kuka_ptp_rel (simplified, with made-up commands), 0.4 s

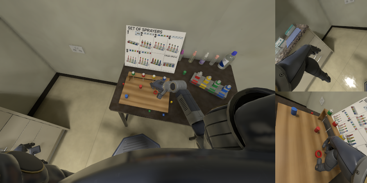R joints -82 -19 79 89 37 -52 -31, 443 -227 24, 0 0 -100, 90 44 0, 27, tips 16 18 106, 17 76 107, 6 43 74, -10 40 66, -22 40 59. L joints 49 -22 32 130 32 -79 -32, 179 430 164, 0 0 -100, -77 -64 0, 96, tips 15 12 123, 21 -106 124, 4 -106 125, -13 -107 122, -28 -104 102. Torso joints 650. Base. Camera 95 -14 743, 46 -10 -88, -21 -98 0

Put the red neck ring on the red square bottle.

R: PTP_REL {A1 -0.08, A2 0.56, A3 -0.56, A4 -3.54, A5 0.79, A6 3.11, A7 -2.01}
R: GRIP(25.8)
R: SET_thumb({thumb_x 0.0, thumb_y 2.0, thumb_z 0.0})
R: SET_index({index_x 0.0, index_y -2.4, index_z -0.5})
